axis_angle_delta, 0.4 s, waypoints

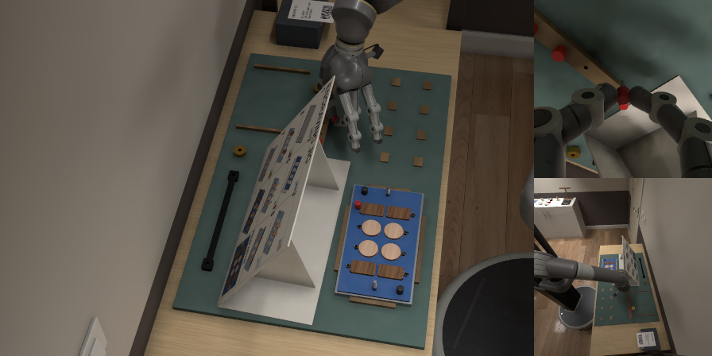R 603 42 88, 5 19 -98, -88 47 5, 9, tips 0 -17 176, 30 108 169, 0 15 178, -30 107 169. Base. Camera 86 1221 1487, 32 -53 -78, -88 -47 -4

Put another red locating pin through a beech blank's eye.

position: -8.2 2.4 1.4; rotation: 0.33 0.95 0.00 0.2; gripper: 0.0; thumb: 0.0 0.4 -0.2; index: 0.0 -0.2 0.2; middle: 0.0 -0.7 -0.3; ring: 0.0 -0.1 0.1
base: 0.0 0.0 0.0
